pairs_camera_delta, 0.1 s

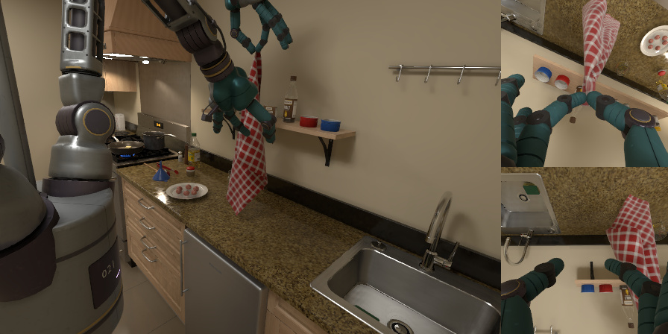R 19 -111 854, 42 60 69, -70 -26 66, 80, tips 0 -56 232, 37 161 210, 0 53 235, -37 164 206. L 21 -476 1027, 24 77 58, -92 -1 39, 0, tips 0 18 231, 37 -125 232, 0 -8 234, -37 -124 232. Camera 669, 7 -95 -31

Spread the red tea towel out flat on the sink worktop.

R: position x=-11 y=-6 z=+18 rotation rx=+0.5 ry=+0.2 rz=-0.6 grip=-1 thumb thumb_x=+0 thumb_y=+0 thumb_z=+0 index index_x=+0 index_y=+4 index_z=-4 middle middle_x=+0 middle_y=+0 middle_z=+0 ring ring_x=+0 ring_y=-1 ring_z=+0 | L: position x=+45 y=+9 z=-16 rotation rx=-0.9 ry=-3.0 rz=-4.8 thumb thumb_x=+0 thumb_y=-9 thumb_z=-4 index index_x=+0 index_y=-1 index_z=-1 middle middle_x=+0 middle_y=+15 middle_z=-7 ring ring_x=+0 ring_y=-1 ring_z=-1
